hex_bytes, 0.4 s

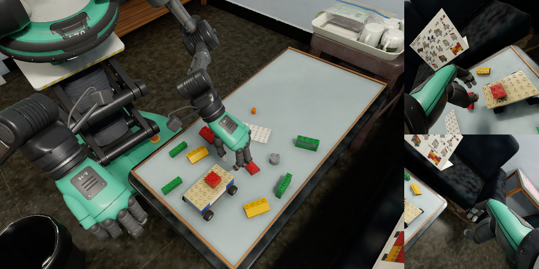R -168 441 201, 0 100 0, 77 0 -63, 29, tips 15 25 124, 24 69 125, 6 69 125, -10 40 66, -22 39 60. L 26 581 406, 0 100 0, -81 0 59, 20, tips 15 -29 124, 24 -64 125, 6 -64 125, -10 -40 66, -22 -39 60. Camera 699, -6 76 65, 100 8 0

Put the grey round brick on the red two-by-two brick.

800801800800800800B1B8008008008008008008008008008008008008008008003F85E387D7FA7F95498677FF8708008007848008017857FF800800800800800800
